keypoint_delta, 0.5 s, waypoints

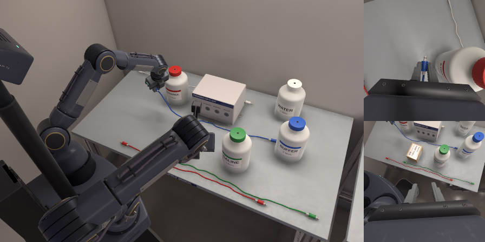R -8 719 559, 4 86 50, 100 0 -9, 36. L -206 1022 1186, -19 92 33, 81 -4 59, 15. Base. Camera 1176, -5 73 68, 100 7 0

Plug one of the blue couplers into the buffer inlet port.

R500500500 L608431387558499492574501531 B500500500
